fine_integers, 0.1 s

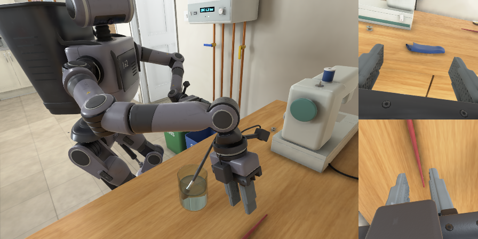R 564 -575 843, 21 -19 -96, -66 70 -28, 32. L 474 -42 825, 71 -70 -7, -70 -71 -1, 94. Camera 485 -908 1227, -13 88 -46, 99 10 -7
56354,-57519,84301,-11142,27780,-3800,3167,47406,-4240,82515,18289,-7608,17177,9400

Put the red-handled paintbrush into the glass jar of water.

57113,-57731,82064,-11213,27755,-3786,3167,47420,-4227,82492,18291,-7608,17174,9400
